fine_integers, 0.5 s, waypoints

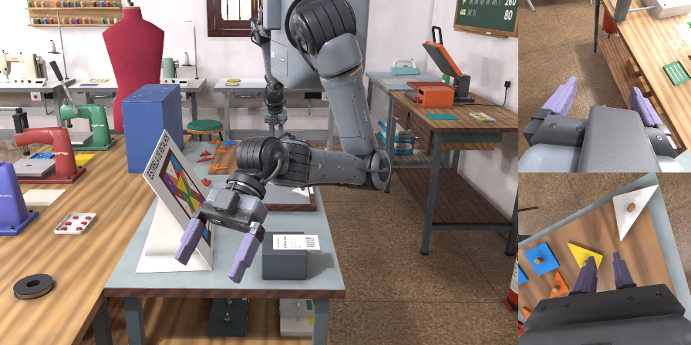R -72 -846 903, -11 -25 -96, -91 41 0, 30. L 305 564 1096, 49 59 -64, 77 -64 0, 94. Base. Camera 325 1226 1489, -14 -93 -34, -99 15 0
-7218,-84551,90317,15792,-24390,2186,2984,30540,56373,109584,-23223,-10847,-10848,9400,0,0,0

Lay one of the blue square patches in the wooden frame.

-7114,-84649,90383,15786,-24388,2184,2984,30585,56331,109570,-23218,-10861,-10839,9400,10310,-6385,-13
